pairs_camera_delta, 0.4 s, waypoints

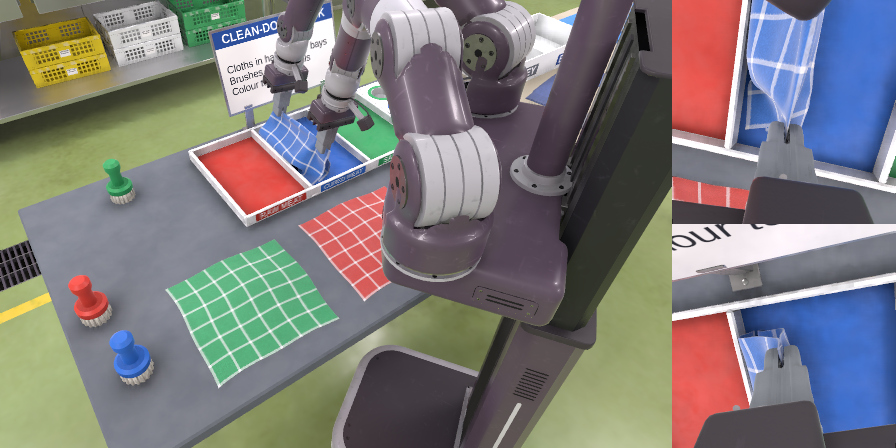R -142 -289 1251, -24 63 74, 80 -30 51, 3. L -30 -179 1141, -24 63 74, 80 -30 51, 2. Base. Camera 758, 1 -72 -70

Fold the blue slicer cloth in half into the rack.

R: position x=+21 y=+3 z=+24 rotation rx=-2.8 ry=-3.0 rz=+3.2 grip=+1 | L: position x=+20 y=+3 z=+24 rotation rx=-3.1 ry=-3.1 rz=+3.0 grip=+1 | base forward=+0 left=+0 turn_left=+0.0
